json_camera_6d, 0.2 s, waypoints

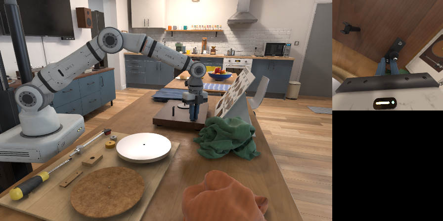R 130 31 947, -2 94 33, 91 -12 39, 13. Base. Camera 401, 2 -94 -33
{"arm": {"position": [0.130, 0.031, 0.947], "rotation": [-0.409, -0.306, 0.860, 0.913, -0.122, 0.390], "gripper": 0.013}, "base": [0.000, 0.000, 0.000]}

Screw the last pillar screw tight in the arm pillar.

{"arm": {"position": [0.131, 0.031, 0.947], "rotation": [-0.509, -0.291, 0.810, 0.860, -0.155, 0.485], "gripper": 0.013}, "base": [0.000, 0.000, 0.000]}
